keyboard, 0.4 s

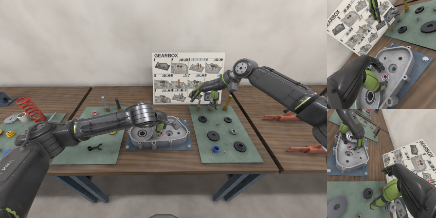R 195 412 479, 0 100 0, -87 0 49, 96, tips 15 -12 123, 21 106 124, 4 106 125, -13 107 122, -28 104 102. L -12 487 375, 0 100 0, -33 0 -94, 33, tips 15 -23 125, 24 -71 125, 6 -71 125, -10 -41 66, -22 -39 60. Base. Head 0 43. Camera 534, 0 68 73, 100 0 0

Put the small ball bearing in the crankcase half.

L> a12 r2 s2 x9 thumb 0 -7 0 index 0 5 0 middle 0 3 0
